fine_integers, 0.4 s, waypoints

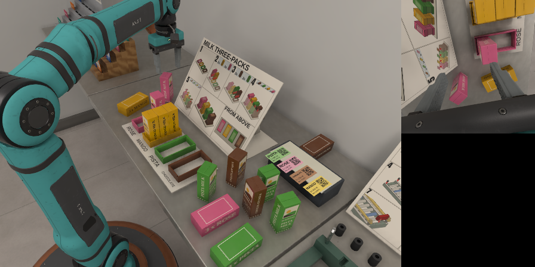R 482 279 227, -1 0 -100, -100 -8 1, 68. Base. Camera 80 -555 694, 42 64 -64, 84 -54 0
48215,27872,22719,23020,-21348,-97,6789,0,0,0

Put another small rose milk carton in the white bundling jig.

61725,25195,31576,24358,-19856,35,6789,8,-17,1
